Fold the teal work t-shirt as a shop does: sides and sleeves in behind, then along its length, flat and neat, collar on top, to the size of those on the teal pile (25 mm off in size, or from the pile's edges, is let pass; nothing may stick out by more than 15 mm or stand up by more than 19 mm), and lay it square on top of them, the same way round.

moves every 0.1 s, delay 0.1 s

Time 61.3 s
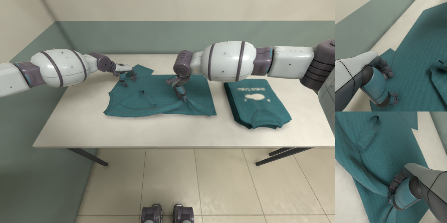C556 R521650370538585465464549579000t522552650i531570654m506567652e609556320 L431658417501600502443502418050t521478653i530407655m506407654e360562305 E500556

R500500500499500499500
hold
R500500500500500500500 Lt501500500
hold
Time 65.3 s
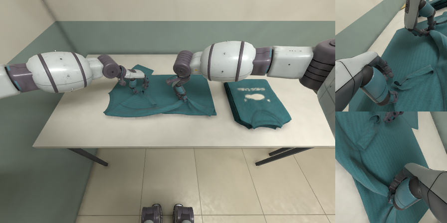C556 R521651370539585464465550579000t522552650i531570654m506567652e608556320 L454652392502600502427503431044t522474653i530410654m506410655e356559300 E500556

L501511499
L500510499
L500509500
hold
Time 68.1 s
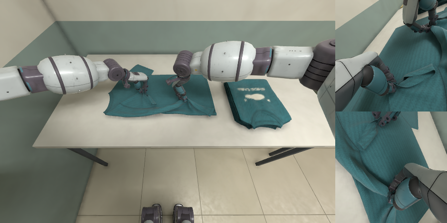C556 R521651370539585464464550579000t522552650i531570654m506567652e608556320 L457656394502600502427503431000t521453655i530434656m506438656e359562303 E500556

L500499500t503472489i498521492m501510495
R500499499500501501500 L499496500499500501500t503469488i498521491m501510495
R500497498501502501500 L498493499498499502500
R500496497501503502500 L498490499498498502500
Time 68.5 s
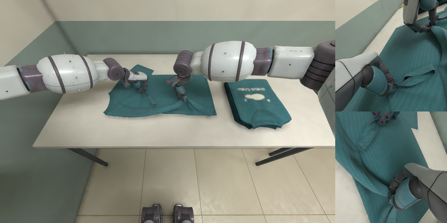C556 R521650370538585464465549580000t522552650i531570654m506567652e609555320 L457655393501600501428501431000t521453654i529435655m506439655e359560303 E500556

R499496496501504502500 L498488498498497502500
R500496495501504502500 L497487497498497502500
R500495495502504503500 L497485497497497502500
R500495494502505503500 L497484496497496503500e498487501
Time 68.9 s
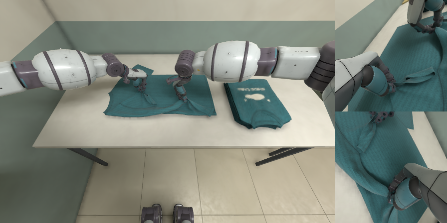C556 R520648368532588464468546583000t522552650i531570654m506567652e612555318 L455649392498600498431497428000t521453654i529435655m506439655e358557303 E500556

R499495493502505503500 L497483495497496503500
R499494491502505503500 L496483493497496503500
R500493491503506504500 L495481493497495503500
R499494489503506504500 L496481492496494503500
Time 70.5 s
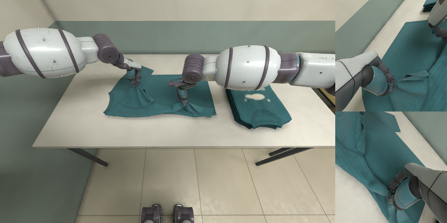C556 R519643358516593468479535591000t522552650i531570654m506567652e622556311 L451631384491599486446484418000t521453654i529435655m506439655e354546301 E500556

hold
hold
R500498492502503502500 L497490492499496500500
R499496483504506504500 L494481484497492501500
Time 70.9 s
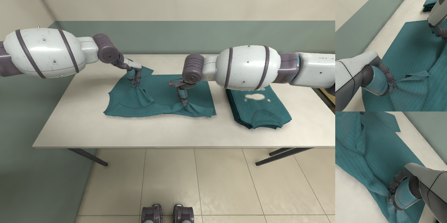C556 R519643357514594468481534592000t522552650i531570654m506567652e623556310 L450630382491599485448483416000t521453654i529435655m506439655e353546299 E500556

R499494478505506504500e513500489 L493476479497490502500
R499495477505506504500e512500490 L493477477497489502500
R499497478504506504500 L493480477497490502500
R499499478503505503500 L492483477496490502500
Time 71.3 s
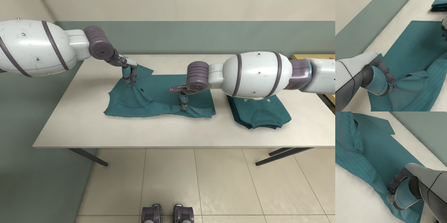C556 R518641348506597474488526596000t522552650i531570654m506567652e628557306 L447621373492598480462479410000t521453654i529435655m506439655e349541295 E500556

R498497481504504503500 L494485478496490501500
R499498482504504502500 L494487478497491501500
R499500482503504501500 L495491477497492501500e493493490
R499502483503504500500 L495493478497492501500e494493491
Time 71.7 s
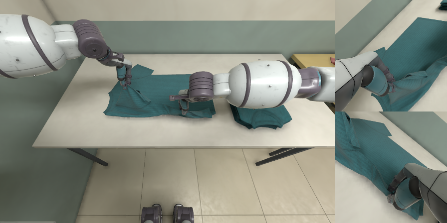C556 R517640340501598480493520598000t521552650i531570654m506567652e631559302 L444615363494597475475474407000t521453654i529435655m506439655e345539289 E500556

R499504485503503500500 L496494480497493501500e493495491
R500506486503502500500 L496495481497493500500
R500507488503502500500 L496495481497493500500
R500508488502502500500 L497496481497494501500
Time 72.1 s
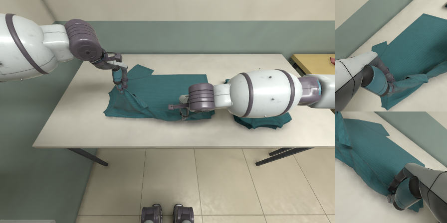C556 R517642334500599485497515599000t521552650i531570654m506567652e631563301 L443612354496596471485471405000t521453654i529435655m506439655e342538285 E500556

R499508488502502500500 L497497481497495501500
R500508489502502500500 L497497482498495500500
R500509491502501500500 L497498484498496500500
R499509492502501499500 L498499485498496501500
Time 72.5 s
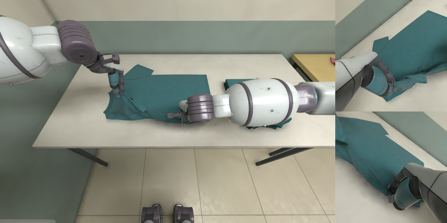C556 R517646330499599488500512599000t521552650i531570654m506567652e631566300 L441611346498595468492468405000t521453654i529435655m506439655e340538281 E500556

R499508492502501499500 L498499487498496501500
R500508493 L499500489498497500500e498496496
R500507495501500500500 L499500490499498500500
R500505496501501500500 L499499491499498500500
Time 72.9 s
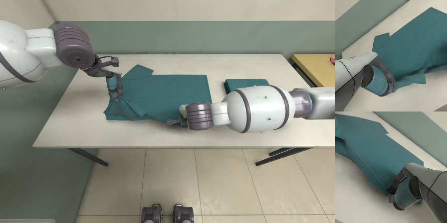C556 R516650327500600490501510600000t521552650i531570654m506567652e630569300 L441611341499594466497466406000t521453654i529435655m506439655e338537279 E500556

R500504497
R500501499501500500500
hold
L500500500
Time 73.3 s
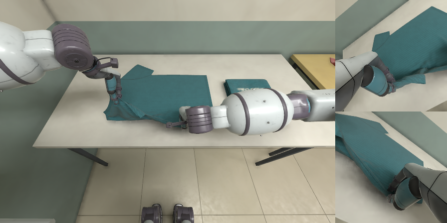C556 R516651326500600492501508600000t521552650i531570654m506567652e630570300 L440611339500594466498466406000t521453654i529435655m506439655e338537279 E500556

hold
hold
hold
hold
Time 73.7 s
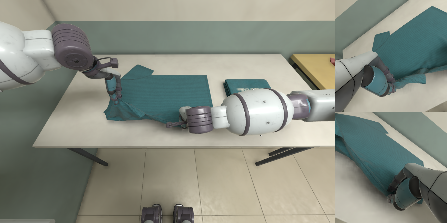C556 R516651326500600492501508600000t521552650i531570654m506567652e630570300 L440611339500594466498466406000t521453654i529435655m506439655e338537279 E500556

hold
hold
hold
hold
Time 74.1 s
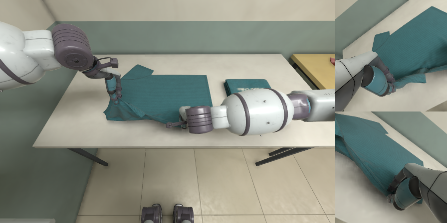C556 R516651326500600492501508600000t521552650i531570654m506567652e630570300 L440611339500594466498466406000t521453654i529435655m506439655e338537279 E500556

R500501499
R500503498
R500504497
R500503497t502514495i499485495m500497499
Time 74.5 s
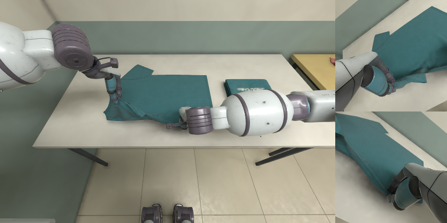C556 R516652326500600492501508600000t521552650i531570654m506567652e630571299 L440611339500594466498466406000t521453654i529435655m506439655e338537279 E500556

R501503497t502510497i499488496m500498500
R501503497t502508498i499490497m500499500
R501503497t501505499i498493497m500501500
R500502497t500498501i499498499m500503501
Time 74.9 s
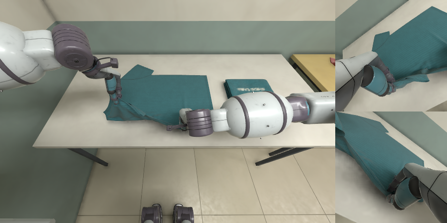C556 R517653324500600492501508600000t521552651i530570655m506568653e631572299 L440611339500594466498466406000t521453654i529435655m506439655e338537279 E500556

R500500497t500489502i499505500m500507501
R501499498t501492502i500503500m500503501
R502497498t500490501i500507500m500505500
R501496498t500497500i500502500m500501500
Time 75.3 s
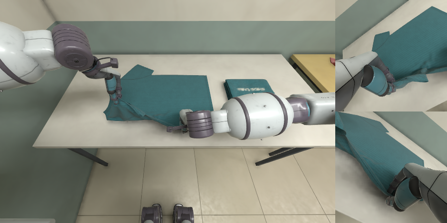C556 R517653323500600492501508600011t521542653i530574654m506573654e631572298 L440611339500594466498466406000t521453654i529435655m506439655e338537279 E500556

R501494499t500496500i500504500m500505500
R503491500t500499500i500501500m500502500
R507484501t500495500i500505500m500505500
R511478503499499500500t500498500i500502500m500502500
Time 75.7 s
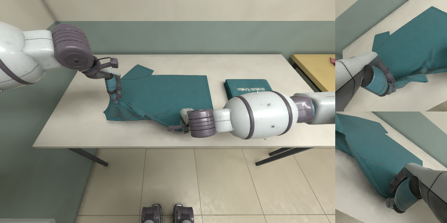C556 R519648323500600492501508600018t521539653i530577654m506578654e633569297 L440611339500594466498466406000t521453654i529435655m506439655e338537279 E500556

R515474505499498500500t500495500i500505500m500504500e517476490
R518473506500498500500t500498500i500502500m500502500e520475486
R519480506500498500500t500495500i500505500m500505500e520481483
R520488506500497500500t500498500i500502500m500502500e519485480
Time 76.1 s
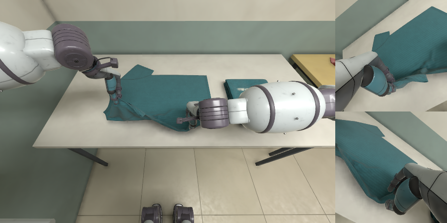C556 R526638325500600491498509600027t521535653i530582654m506582654e641560291 L440611339500594466498466406000t521453654i529435655m506439655e338537279 E500556

R521494507500497500500t500495500i500504500m500504500
R521496506500497500500t500498500i500501500m500502500
R522497506500497500500t500495500i500504500m500505500
R522497506500497500500t501498500i500502500m500502500
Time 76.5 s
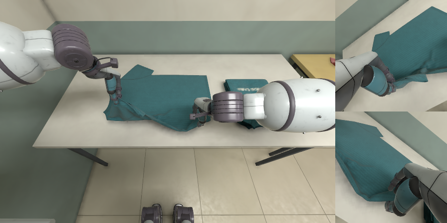C556 R535635328501600492493508599035t521531653i530585654m506586654e649555281 L440611339500594466498466406000t521453654i529435655m506439655e338537279 E500556

R522498506500497500500t501495500i500505500m500504500
R522498506500497501500t500494500i500506500m500506500
R521498506500497501500
R520499505500497500500t500499500i500501500m500501500
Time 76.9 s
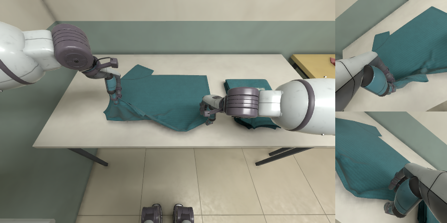C556 R545635331501600492489508599047t521524653i530592654m506592654e655552270 L440611339500594466498466406000t521453654i529435655m506439655e338537279 E500556

R519500505500498500500t500498500i500501500m500501500
R517500504500498500500i500501500
R515500504500498500500
R512500503500498500500
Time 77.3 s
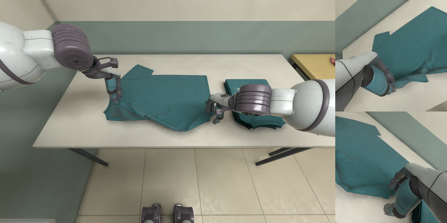C556 R553634332501600492485509599050t521523653i530593654m506593654e659550263 L440611339500594466498466406000t521453654i529435655m506439655e338537279 E500556

R507500502
hold
hold
hold
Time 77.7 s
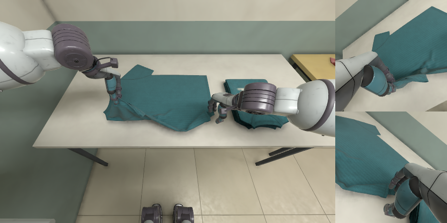C556 R554634333501600492484509598050t521523653i530593654m506593654e660550261 L440611339500594466498466406000t521453654i529435655m506439655e338537279 E500556

hold
hold
hold
hold
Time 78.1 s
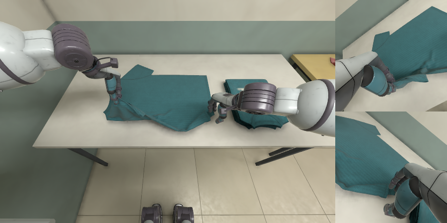C556 R554634333501600492484509598050t521523653i530593654m506593654e660550261 L440611339500594466498466406000t521453654i529435655m506439655e338537279 E500556

hold
hold
hold
hold
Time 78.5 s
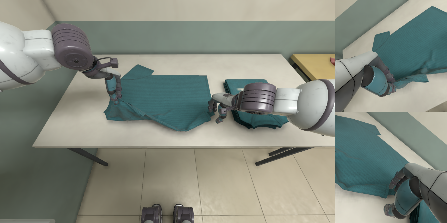C556 R554635333501600492484509598050t521523653i530593654m506593654e660550261 L440611339500594466498466406000t521453654i529435655m506439655e338537279 E500556

hold
hold
hold
hold
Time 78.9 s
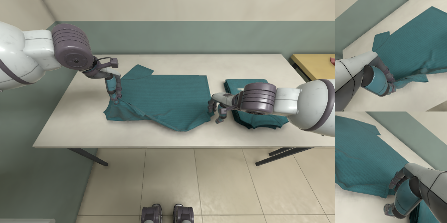C556 R554635333501600492484509598050t521523653i530593654m506593654e660550261 L440611339500594466498466406000t521453654i529435655m506439655e338537279 E500556

hold
hold
hold
hold
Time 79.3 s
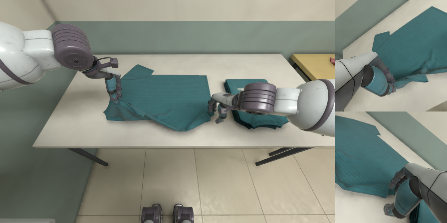C556 R554635333501600492484509598050t521523653i530593654m506593654e660550261 L440611339500594466498466406000t521453654i529435655m506439655e338537279 E500556

hold
hold
hold
hold
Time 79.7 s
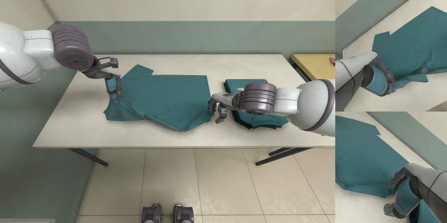C556 R554635333501600492484509598050t521523653i530593654m506593654e660550261 L440611339500594466498466406000t521453654i529435655m506439655e338537279 E500556

R499503505502494500500t500501500
R499507509504489501500i500499500m500499500e502497497
R499509510505487502500t501503500i500498500
R499509511505488502500t500501500i500499500
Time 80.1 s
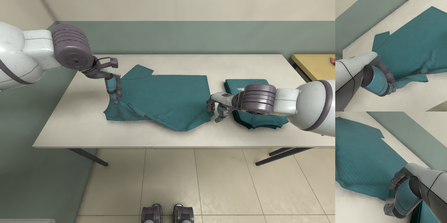C556 R554637336501600496471504596048t521524653i530592654m506592654e660549260 L440611339500594466498466406000t521453654i529435655m506439655e338537279 E500556

R499509510504488502500t500503500i500499500m500499500
R498510508504489502500t500499500m500501500
R499510508504489502500t500499500m500499500
R499509508504490503500t500499500
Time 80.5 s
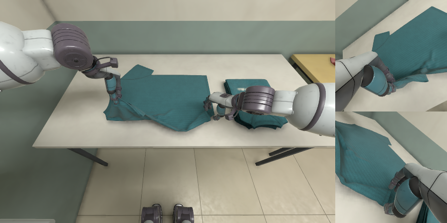C556 R553641340499600503455497589047t521524653i530591654m506592654e660550259 L440611339500594466498466406000t521453654i529435655m506439655e338537279 E500556

R499508507504491503500m500499500
R500509506503491502500
R500510505503491502500
R499510504503492503500
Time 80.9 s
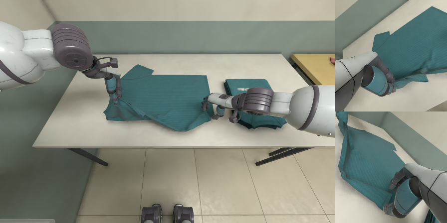C556 R553645344495600507443491582047t521524653i530591654m506591654e660551259 L440611339500594466498466406000t521453654i529435655m506439655e338537279 E500556

R499510503502492503500
R499510504502493502500
R498510503502493502500
R498510503502493502500
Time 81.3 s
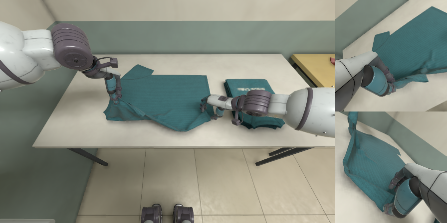C556 R552649345491599510434487574047t521524653i530591654m506591654e660551260 L440611339500594466498466406000t521453654i529435655m506439655e338537279 E500556

R498509503502493502500
R498510502502494502500
R499508502502496502500
R500508501501498501500
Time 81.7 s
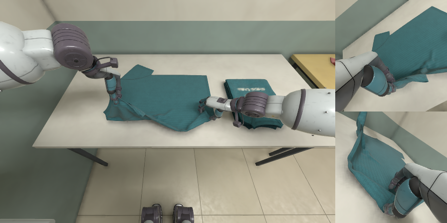C556 R551653346487599512428483568047t521524653i530591654m506591654e659552262 L440611339500594466498466406000t521453654i529435655m506439655e338537279 E500556

R500506500
R499505500
R499504500
R500504500
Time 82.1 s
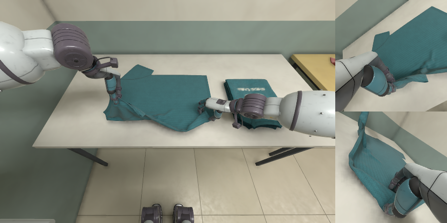C556 R551655346487598512428482567046t521524653i530591654m506591654e658553263 L440611339500594466498466406000t521453654i529435655m506439655e338537279 E500556

hold
hold
Rt500500501
hold
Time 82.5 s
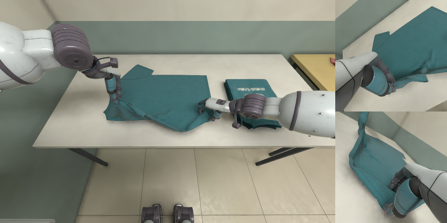C556 R551656346487598512428483567046t521525653i530591654m506591654e658553263 L440611339500594466498466406000t521453654i529435655m506439655e338537279 E500556

Rt501500501
hold
hold
R501503498
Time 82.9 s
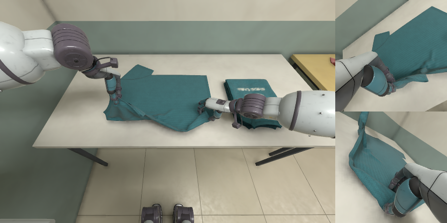C556 R551655347488599512428483567046t521525654i530591654m506591654e658553263 L440611339500594466498466406000t521453654i529435655m506439655e338537279 E500556

R501503497
R502503496
R502503495t501498500
R503503493t502497500
